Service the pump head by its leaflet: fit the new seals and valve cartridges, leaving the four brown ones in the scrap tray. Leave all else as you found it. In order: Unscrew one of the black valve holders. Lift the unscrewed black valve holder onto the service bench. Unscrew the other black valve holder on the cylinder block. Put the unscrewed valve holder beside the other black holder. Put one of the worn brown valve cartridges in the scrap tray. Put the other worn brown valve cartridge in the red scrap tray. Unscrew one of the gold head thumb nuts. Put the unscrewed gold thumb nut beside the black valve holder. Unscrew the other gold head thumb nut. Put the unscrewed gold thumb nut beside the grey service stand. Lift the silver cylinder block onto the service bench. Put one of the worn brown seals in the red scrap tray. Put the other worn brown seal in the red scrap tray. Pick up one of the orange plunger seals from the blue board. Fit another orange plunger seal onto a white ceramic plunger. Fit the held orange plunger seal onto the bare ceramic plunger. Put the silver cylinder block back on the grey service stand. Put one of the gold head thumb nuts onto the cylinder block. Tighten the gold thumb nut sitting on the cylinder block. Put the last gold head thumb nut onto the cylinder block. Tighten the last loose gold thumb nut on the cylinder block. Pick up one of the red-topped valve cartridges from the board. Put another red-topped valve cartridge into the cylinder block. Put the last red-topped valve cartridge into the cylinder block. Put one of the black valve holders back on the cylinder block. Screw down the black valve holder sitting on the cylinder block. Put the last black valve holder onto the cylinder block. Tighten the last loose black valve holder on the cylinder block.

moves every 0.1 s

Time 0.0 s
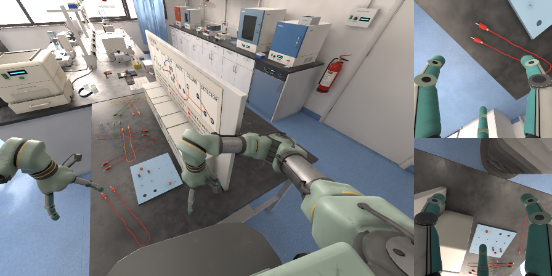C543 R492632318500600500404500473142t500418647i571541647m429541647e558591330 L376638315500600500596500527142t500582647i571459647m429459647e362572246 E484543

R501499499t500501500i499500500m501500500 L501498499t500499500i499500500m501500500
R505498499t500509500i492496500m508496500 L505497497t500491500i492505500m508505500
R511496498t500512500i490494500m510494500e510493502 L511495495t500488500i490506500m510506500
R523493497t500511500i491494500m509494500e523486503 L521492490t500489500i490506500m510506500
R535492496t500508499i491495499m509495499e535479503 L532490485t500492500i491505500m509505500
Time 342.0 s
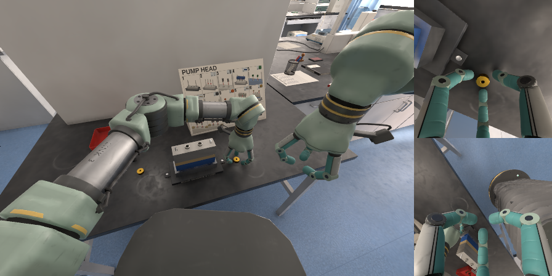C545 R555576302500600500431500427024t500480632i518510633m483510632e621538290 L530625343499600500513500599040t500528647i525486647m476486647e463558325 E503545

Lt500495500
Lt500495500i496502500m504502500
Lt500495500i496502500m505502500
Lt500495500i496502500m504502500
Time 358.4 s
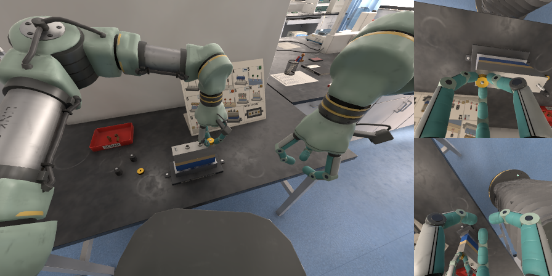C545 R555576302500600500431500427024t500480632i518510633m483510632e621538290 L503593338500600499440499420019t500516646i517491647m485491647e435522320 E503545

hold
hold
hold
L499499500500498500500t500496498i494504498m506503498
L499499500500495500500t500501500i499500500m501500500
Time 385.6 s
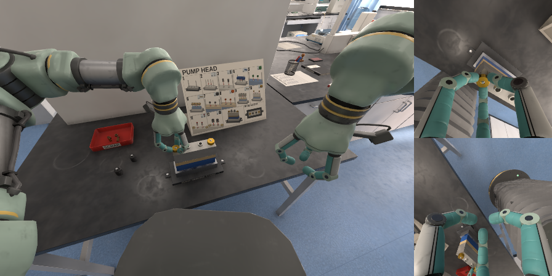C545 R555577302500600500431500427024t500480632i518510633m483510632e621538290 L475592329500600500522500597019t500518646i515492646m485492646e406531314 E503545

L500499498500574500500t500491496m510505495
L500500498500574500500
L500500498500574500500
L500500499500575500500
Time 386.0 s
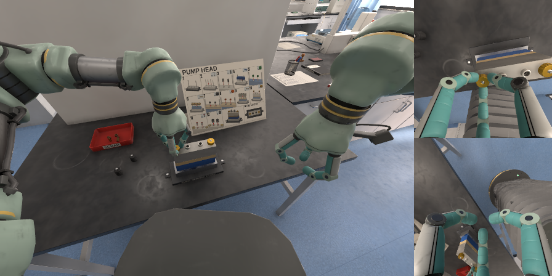C545 R555577302500600500431500427024t500480632i518510633m483510632e621538290 L475592329500600501587500550019t500517646i515491646m485492646e406527313 E503545

L500500499500575500500
L500500499500575500500
L500499499500574500500
L500500499500574500500
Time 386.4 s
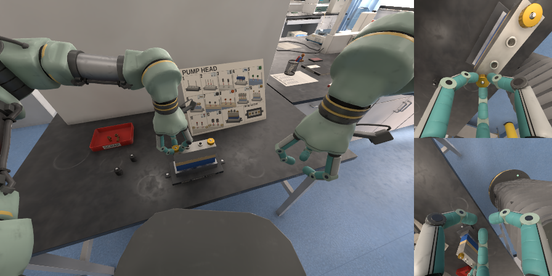C545 R555577302500600500431500427024t500480632i518510633m483510632e621538290 L475592330500600500595500470019t500517646i515491646m485491646e407525313 E503545

L500500499500574500500
L499500499500574500500
L499500499500574500500
L499500499500575500500
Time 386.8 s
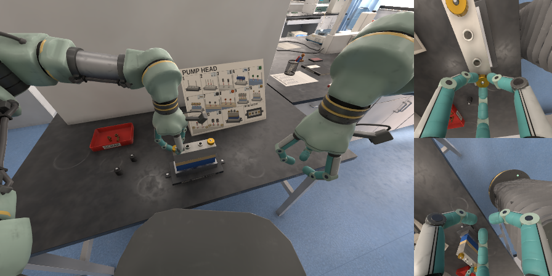C545 R555577302500600500431500427024t500480632i518510633m483510632e621538290 L475593330501600500543500410019t500517646i515491646m484491646e407522312 E503545

L500500499500575500500
L500500499500575500500
L500499499500570500500
L500499499500551500500
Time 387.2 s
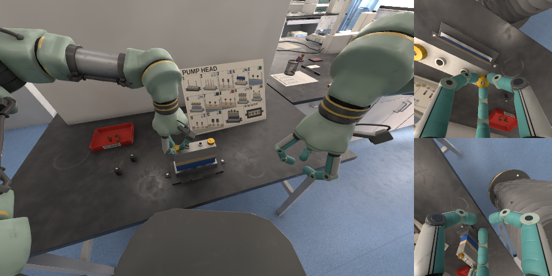C545 R555577302500600500431500427024t500480632i518510633m483510632e621538290 L475593329500600499463500407019t500517646i515491646m484491646e408520312 E503545

L500499500500529500500
hold
hold
hold
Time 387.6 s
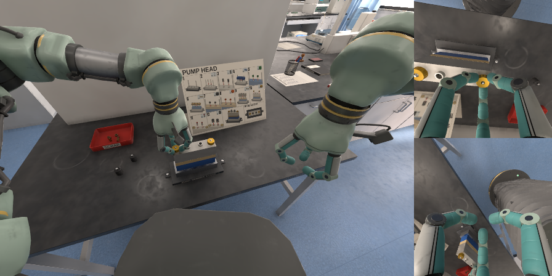C545 R555577302500600500431500427024t500480632i518510633m483510632e621538290 L475593330500600499441499419019t500517646i515491646m484491646e408520311 E503545

hold
L500500499500498500500t500496498i496502498m506503498
L500499499500494500500t500499500i499500500m501500500
L500497499500485500500t500501500i501499500m499499500
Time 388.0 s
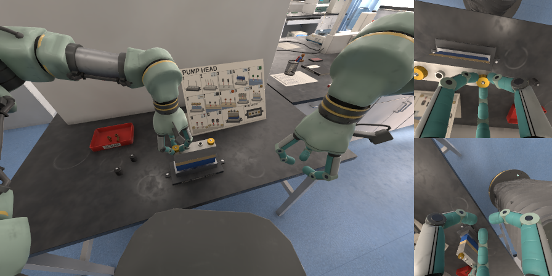C545 R555577302500600500431500427024t500480632i518510633m483510632e621538290 L475592330500600499443499418020t500518646i516491646m484491646e408520311 E503545

L500494499500473500500t500503500i502498500m498499500
L500493499501456500500i503498500m497499500
L499493499501441500500t500502500e499499499
L499495498500431500500
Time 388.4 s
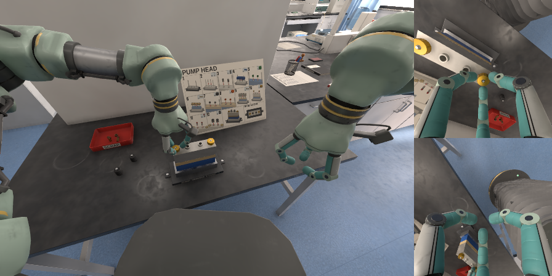C545 R555577302500600500431500427024t500480632i518510633m483510632e621538290 L475591330500600500489500401026t500521646i518489646m481490646e408519311 E503545

L499497498500427500500t500502500m499499500
L499498499500426500500i501499500
L499499500500426500500
L499499500501425500500
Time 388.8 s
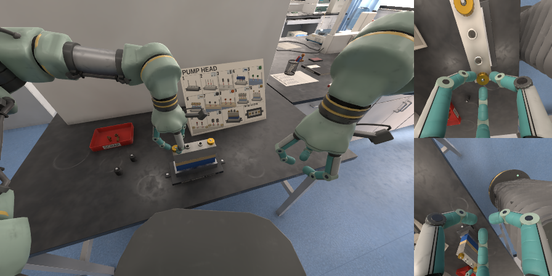C545 R555576302500600500431500427024t500480632i518510633m483510632e621538290 L474590330500600500565500424029t500523646i519489646m480489646e407521311 E503545

L499499499501425500500i501500500
L500499498501425500500
L500499498500425500500
L500499499500425500500
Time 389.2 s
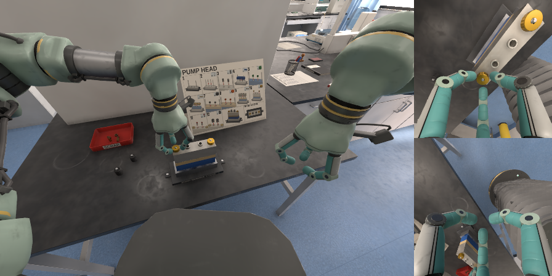C545 R555576302500600500431500427024t500480632i518510633m483510632e621538290 L475590329500600501600500497029t500523646i520489646m480489646e407523312 E503545

L500499499500425500500
L500499499500425500500
L500499499500425500500
L499499499500425500500
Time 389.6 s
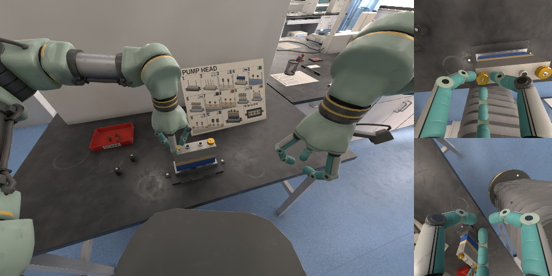C545 R555576302500600500431500427024t500480632i518510633m483510632e621538290 L475590329500600500569500572029t500523646i520489646m480489646e406526313 E503545

L499499500501425500500
L499499499501425500500
L500499499500425500500e501508503
L500499499500425500500
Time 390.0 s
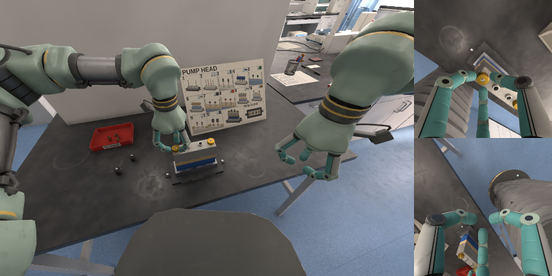C545 R555576302500600500431500427024t500480632i518510633m483510632e621538290 L475590330499600500504500600029t500523646i520489646m480489646e406529314 E503545

L500499500500425500500
L499499499500425500500
L499499499500425500500
L499501499500425500500
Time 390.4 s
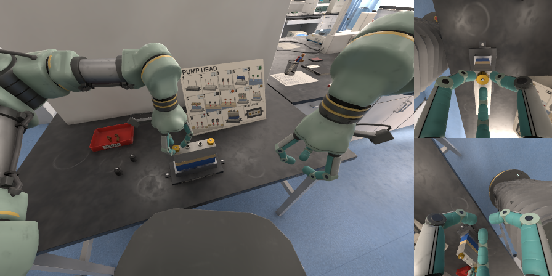C545 R555576302500600500431500427024t500480632i518510633m483510632e621538290 L475590330499600500422500562029t500523646i520489646m480489646e406532315 E503545

L499503499500425500500
L500505499500425500500
L500505498500429500500
L500504499500449500500
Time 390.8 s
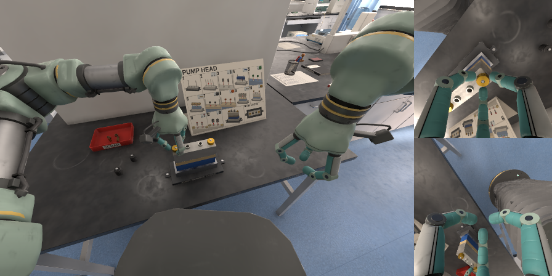C545 R555576302500600500431500427024t500480632i518510633m483510632e621538290 L475592330500600499401500486029t500523646i520489646m480489646e406538316 E503545

L500502499500471500500
hold
hold
hold
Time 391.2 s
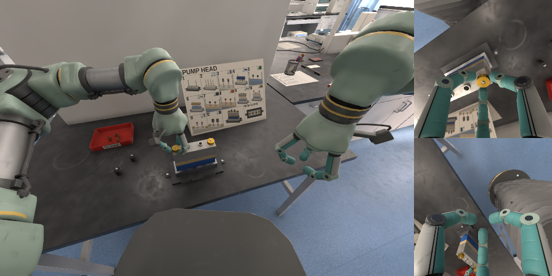C545 R555576302500600500431500427024t500480632i518510633m483510632e621538290 L475593330500600499405500470029t500523646i520489646m480489646e406540317 E503545

hold
L499499499500502500500t500496500i496502500m504502500
L499499498500504500500
L499499498500505500500t500496500
L499499498500508500500t500496500i496502500m504502500
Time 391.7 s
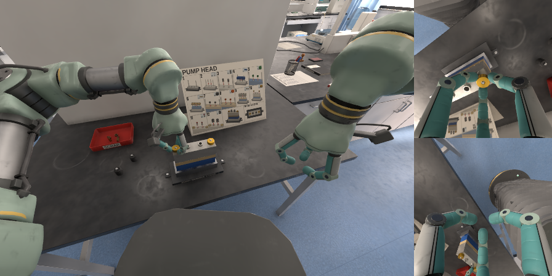C545 R555576302500600500431500427024t500480632i518510633m483510632e621538290 L475593330500600499404500473022t500519646i517490646m484491646e406540316 E503545

L500499499500518500500t500496500i496502500m504502500
L500500500500531500500t500495500i496502500m504502500
L500500500500548500500t500498499i497502498m503502498
L500500500500561500500t500495497i493504496m507504496
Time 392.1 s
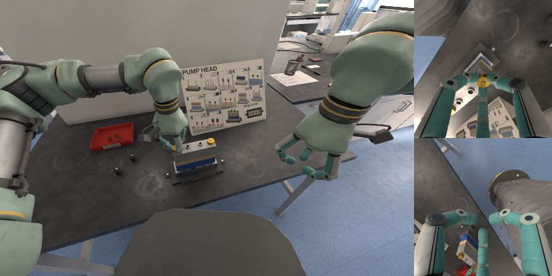C545 R555576302500600500431500427024t500480632i518510633m483510632e621538290 L475593330499600499400500510016t500516646i514492646m487492646e406538316 E503545

L499500500500570500500t500491496i488507494m511506494
L500499500500573499500m511506495
L500499500501575499500
L500499499500575499500
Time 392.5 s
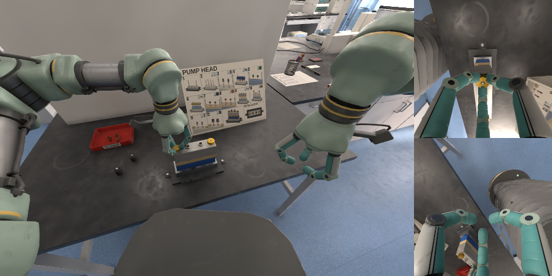C545 R555576302500600500431500427024t500480632i518510633m483510632e621538290 L475593330500600500438500579012t500514646i513494646m488492646e406534315 E503545

L500499499500575500500i489503495m510507495
L500499499500575500500i489504495m510506495
L501500499500575500500
L501500498500575500500m511507494
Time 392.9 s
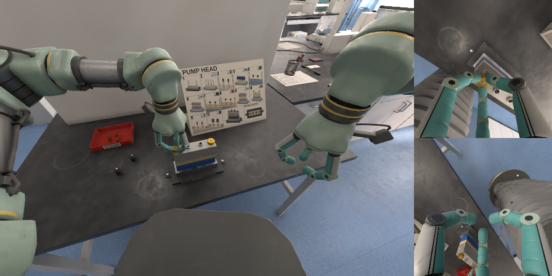C545 R555576302500600500431500427024t500480632i518510633m483510632e621538290 L474593330499600500516500599012t500513646i513495646m487492646e406530314 E503545

L501500498500575500500
L501500498500575500500
L500500498500575500500
L501500498500575500500t500493497
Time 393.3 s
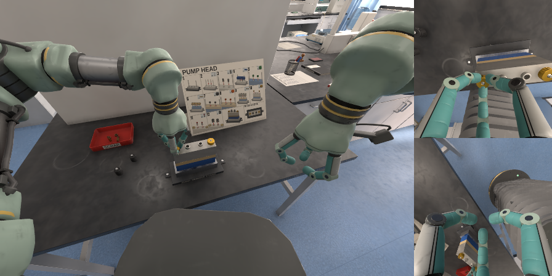C545 R555576302500600500431500427024t500480632i518510633m483510632e621538290 L475593330499600501578500563012t500513646i512495645m487492646e407527313 E503545

L500500498500575500500
L500500498500575500500
L500500499500575500500
L499500499500575500500
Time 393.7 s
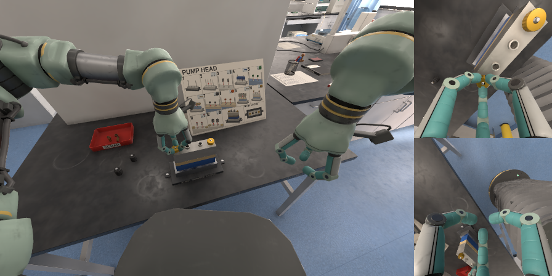C545 R555576302500600500431500427024t500480632i518510633m483510632e621538290 L475593330500600501597500475012t500513645i512495645m486492646e407524312 E503545

L499500499500575500500
L499500499500575500500
L499500499500575500500t500499500i498499500m503501499
L499500499500575500500t500496499i494501498m507504497
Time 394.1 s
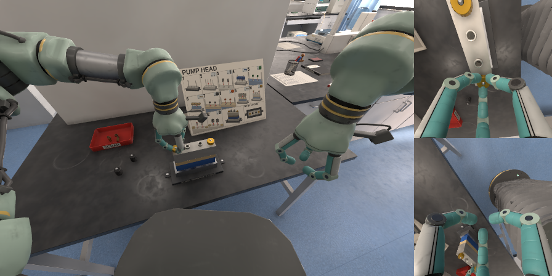C545 R555576302500600500431500427024t500480632i518510633m483510632e621538290 L475593330501600500546500411013t500514646i512495646m486492647e407522312 E503545

L498500499500575500500t500493496i491504495m511506494
L498500499500575500500t500492496i490505495m512507494
L498500499500575500500
L499500500500571500500i489503495m510506495
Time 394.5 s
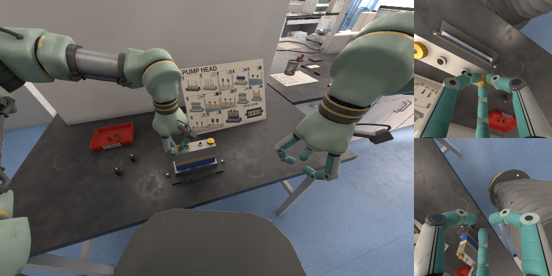C545 R555576302500600500431500427024t500480632i518510633m483510632e621538290 L475593330501600499466499406012t500514646i512496645m487492646e408520312 E503545

L499500500500552500500i489503495m511507495
L499500500501530500500
hold
hold
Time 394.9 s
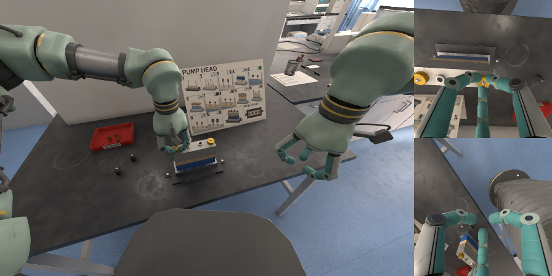C545 R555576302500600500431500427024t500480632i518510633m483510632e621538291 L475593330500600499435500424012t500514646i513496646m487492646e408519312 E503545

hold
Lm510507494
Li490503495m509506495
L499500500500498500500t500497499i496500498m503503498
